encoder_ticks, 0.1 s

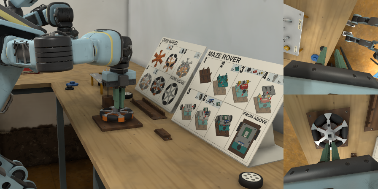R joints 15 96 18 123 95 -88 -53, 387 -435 78, 0 0 -100, 100 -5 0, 7. L joints 140 29 -87 123 -71 91 3, 374 79 162, 0 0 -100, -100 3 0, 26. Torso joints 330. Base. Camera -154 -1483 430, 50 83 -26, 86 -51 2
2219,3139,2256,3442,3132,1046,1446,7,3637,2380,1054,3446,1237,3082,2079,26,330,0,0,2048

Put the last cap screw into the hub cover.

2215,3141,2255,3442,3131,1052,1447,0,3637,2380,1054,3446,1237,3082,2079,26,330,0,0,2048
